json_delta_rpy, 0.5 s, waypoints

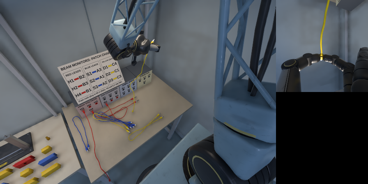R 605 -261 610, 23 -90 -36, 97 24 4, 5, tips 0 -17 159, 30 120 161, 0 12 162, -30 126 155. Camera 142 217 952, 51 -42 -75, -64 -77 0

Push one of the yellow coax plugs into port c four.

{"arm": {"position": {"x": 59.2, "y": -98.2, "z": -158.6}, "rotation": {"roll": 15.2, "pitch": 0.2, "yaw": 26.9}, "grip": 0.00, "thumb": {"thumb_x": 0.0, "thumb_y": 17.0, "thumb_z": -11.3}, "index": {"index_x": 0.0, "index_y": 5.9, "index_z": -5.7}, "middle": {"middle_x": 0.0, "middle_y": -27.2, "middle_z": -19.5}, "ring": {"ring_x": 0.0, "ring_y": 0.2, "ring_z": 0.4}}}
